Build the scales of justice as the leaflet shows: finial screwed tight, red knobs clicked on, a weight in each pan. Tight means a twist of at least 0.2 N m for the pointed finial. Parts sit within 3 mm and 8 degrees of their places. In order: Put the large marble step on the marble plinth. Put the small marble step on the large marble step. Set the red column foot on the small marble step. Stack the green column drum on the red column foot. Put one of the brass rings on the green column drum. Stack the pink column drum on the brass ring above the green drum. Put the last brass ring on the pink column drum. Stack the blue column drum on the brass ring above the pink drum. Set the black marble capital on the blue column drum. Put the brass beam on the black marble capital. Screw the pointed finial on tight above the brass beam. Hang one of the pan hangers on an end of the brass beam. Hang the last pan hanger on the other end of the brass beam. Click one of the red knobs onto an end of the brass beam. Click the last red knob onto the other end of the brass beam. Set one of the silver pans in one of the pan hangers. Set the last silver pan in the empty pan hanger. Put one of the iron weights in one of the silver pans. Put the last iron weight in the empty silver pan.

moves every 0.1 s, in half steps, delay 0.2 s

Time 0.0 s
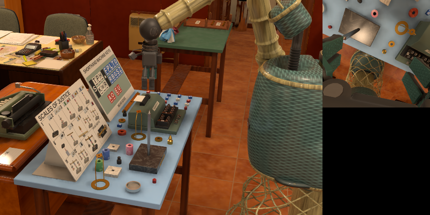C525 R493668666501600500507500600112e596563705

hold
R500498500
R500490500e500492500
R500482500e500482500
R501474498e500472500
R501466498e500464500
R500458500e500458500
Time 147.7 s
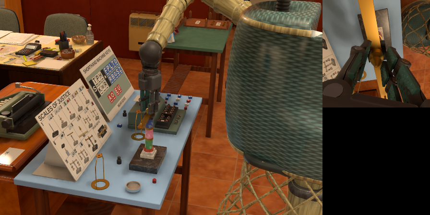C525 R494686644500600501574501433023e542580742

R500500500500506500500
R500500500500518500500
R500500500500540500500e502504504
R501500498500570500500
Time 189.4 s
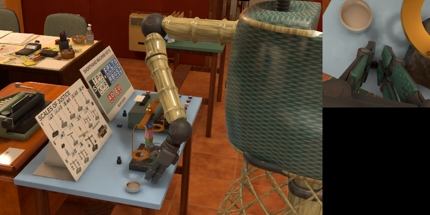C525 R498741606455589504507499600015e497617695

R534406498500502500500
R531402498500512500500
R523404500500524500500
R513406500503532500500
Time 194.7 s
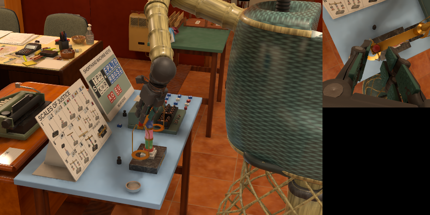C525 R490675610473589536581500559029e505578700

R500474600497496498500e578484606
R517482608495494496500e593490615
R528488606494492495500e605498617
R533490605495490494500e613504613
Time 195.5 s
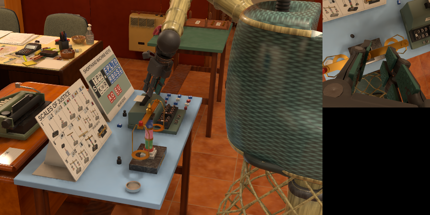C525 R498666654476593527574500567029e549574746

R536492605495492494500e649522572
R535494604495490494500e650528560
R535494604496490495500e650534550
R535500604496492495500e647542541
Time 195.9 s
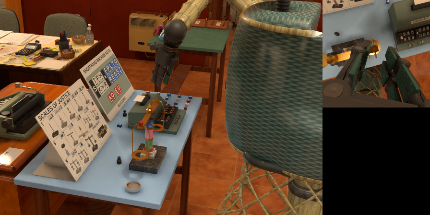C525 R505665674478595521570500571029e573578759

R533510605496492492500e639550532
R533522602496492492500
R534534598496490492500
R533546595498490493500
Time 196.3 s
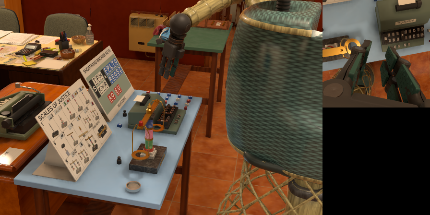C525 R513667696482597516565500576029e606587768

R531554591498492493500
R529558587496492495500
R529560587498490493500
R529562587498490493500
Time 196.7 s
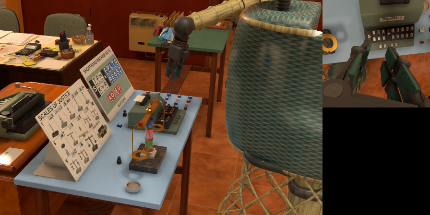C525 R521677716486598511559500580029e629598769

R529560587496492492500
R529560587496492492500
R529560587498492493500
R531560586498490493500
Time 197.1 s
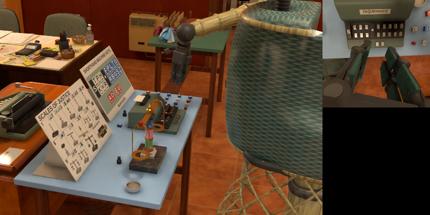C525 R528691736491599506554500584029e643606767

R531560586498490493500
R529560587498492493500
R529562587498492493500e508514499
R527564583498490493500e499510502
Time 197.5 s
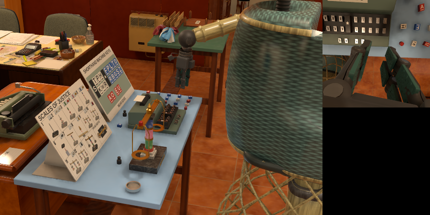C525 R535704754496600502547500588029e650610766

R528570579499490492500e486506505
R522578564499494494500e474502508
R515590544e466504509
R506586522
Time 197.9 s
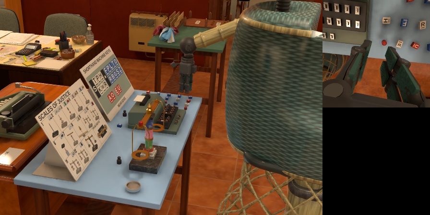C525 R541719772502600499541500591029e650612766

R501568506
R500542497
R499518494
hold
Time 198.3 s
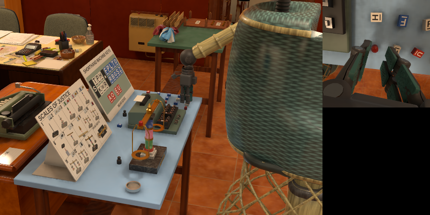C525 R543736777502600499541500591029e642612768

hold
hold
hold
R500498500
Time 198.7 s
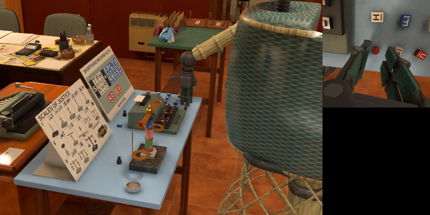C525 R543737776502600500541500591029e641612768

R500498500
R498498499
hold
hold
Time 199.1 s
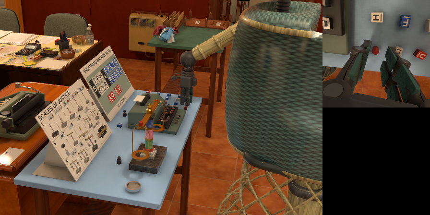C525 R543737777502600500541500591029e641612768

hold
R498516496
R498534496
R500538497
R500530497500498500500
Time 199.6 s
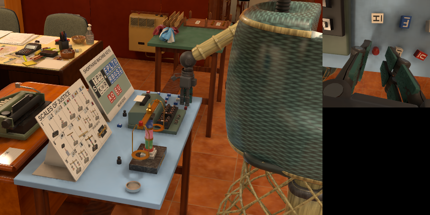C525 R543738776502600500541500591029e640612768

R500516497
hold
hold
hold
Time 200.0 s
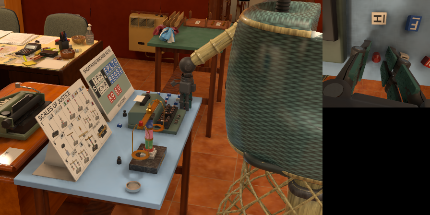C525 R543745776502600499540500592029e635613769

hold
R500498500500500500477
hold
hold
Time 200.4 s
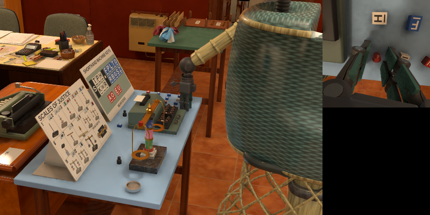C525 R542745776502600500540500592029e635613769

hold
R500496497
R497472490
R493446480500496500500
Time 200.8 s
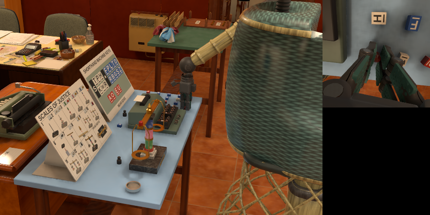C525 R543745776502600499540500592011e635613769

R487432455500490500500
R480430430500486500500e521500498
R473432412501484498500e507498500
R471436408501482498500e496494502
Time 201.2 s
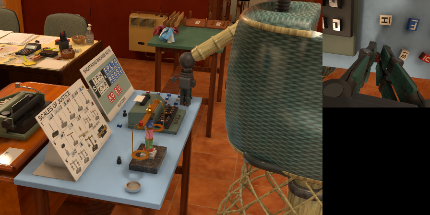C525 R541736772501600499537500593011e640611768

R469438404498482499500
R471440406498482499500
R473438407498482499500
R473440410498482499500
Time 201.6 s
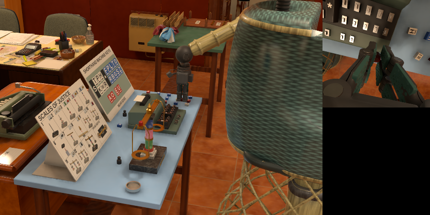C525 R535722753502600501525499597011e640610768

R473440410497482500500
R471438408499482502500
R471438406500482500500e445476503
R473438407498482499500e439476501
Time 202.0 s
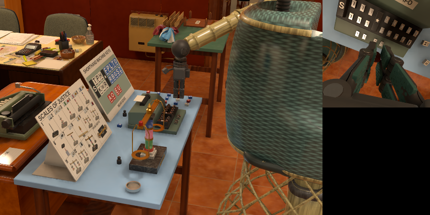C525 R529709734501600500512499599011e633606769

R471440408498484499500e434470501
R470440410498484499500e428464499
R470442407498482499500e421460495
R467446405498482499500e412460491
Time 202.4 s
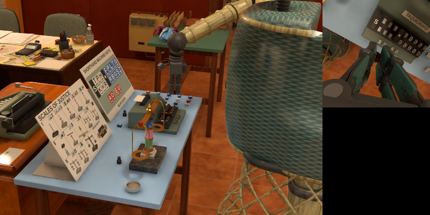C525 R522695714501600501499499600011e621600770

R461456403500482500500e398462486
R455468403500482500500
R449480404497482500500
R446490409497484500500e385472466
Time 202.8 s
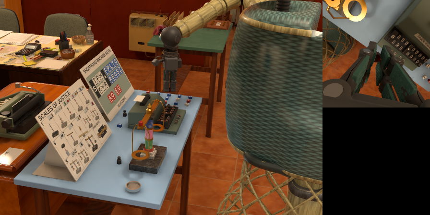C525 R515684695502600501486499599011e601591768

R454498425498488499500e403484469
R464500448499490502500e432494477
R480498473e468498489
hold
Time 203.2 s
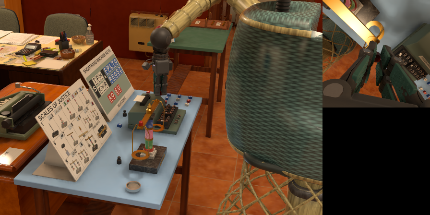C525 R503681675502600501474499596011e574584760

hold
hold
hold
R500504500
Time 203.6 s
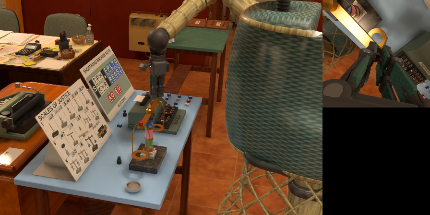C525 R501681673501600500472500596011e573585760

R500506500
R502508501
R500510500
R500510500
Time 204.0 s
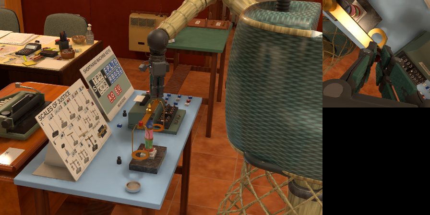C525 R501682673501600501472500596011e572585760

R500508500
R500508500
R501510498
R500510497
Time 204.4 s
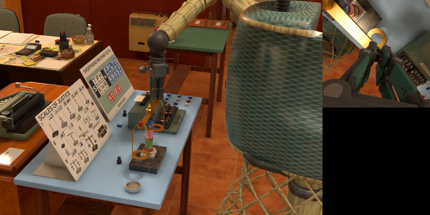C525 R501684673501600501472500596011e572586760

R498510499
R498510499
R500514500
hold
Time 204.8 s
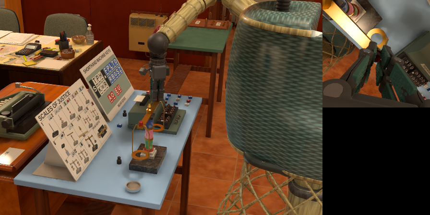C525 R502686673501600501472500596011e572586760

hold
R498504499
R500498497e500504500
Re500504500
hold
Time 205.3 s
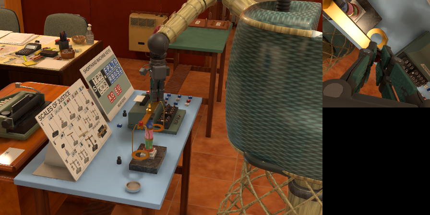C525 R502686673501600501472500596011e572586760

R500498497
hold
R500498497500500500515
hold
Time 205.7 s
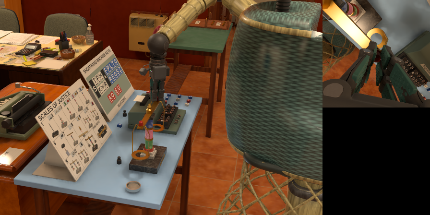C525 R502686673501600501472499596011e572587760

hold
hold
R499496502
R504474508
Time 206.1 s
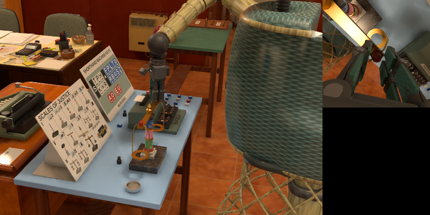C525 R502686673501600501472499596026e572586760

R511454518e539486512
R526448542e572490521
R537460570e603500530
R531482588497492508500e625524534
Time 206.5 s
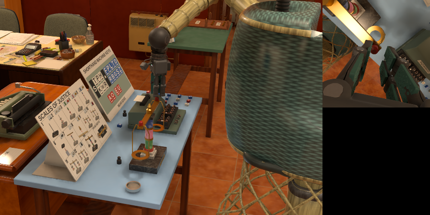C525 R503679676501600501472499596026e576585761

R518506599494484518500
R507524598492480524500
R499532594491478526500
R495538594488476526500
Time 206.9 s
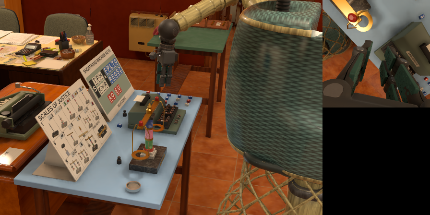C525 R509677695492600497465500594026e602589768

R493538592487476528500
R493538592485476526500
R493538592485476526500
R493540592484476525500
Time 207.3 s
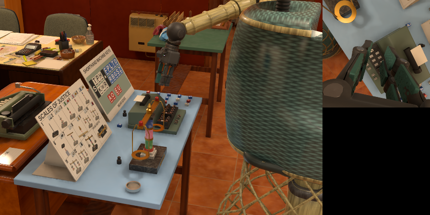C525 R508685715475596484449501586026e628601769

R493538592482476524500
R493538592480478523500
R495538594480478523500
R496538592480476523500
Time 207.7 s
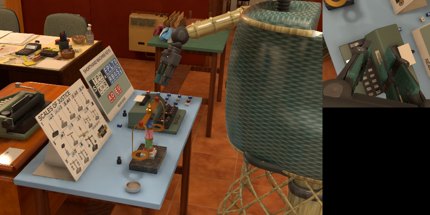C525 R508694735464587466434502575026e642608768

R494538591479476522500
R494538591478476519500
R494536591477476518500
R494536591475476516500
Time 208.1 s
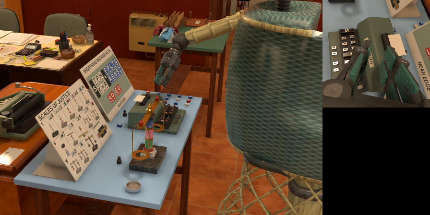C525 R507702755459573446421502562026e640611768

R495540589475476516500e414544505
R495546584476478515500
R497558578478480513500
R495572556487486508500
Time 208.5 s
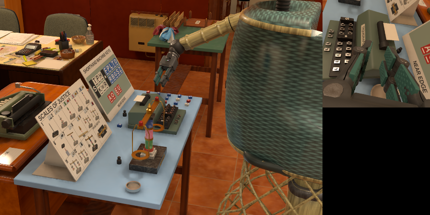C525 R507709774462556427412502547026e625616770

R496582532496494502500
R500576510
R500558497
R499532492
